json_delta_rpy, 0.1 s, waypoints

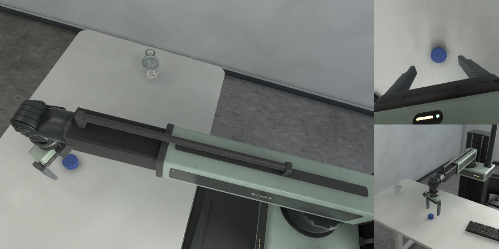R 750 33 71, 0 0 -100, -23 -97 1, 110. Camera 391 243 854, 3 -50 -86, -96 -26 11

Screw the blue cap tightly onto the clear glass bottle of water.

{"arm": {"position": {"x": -0.1, "y": 0.0, "z": -4.5}}}
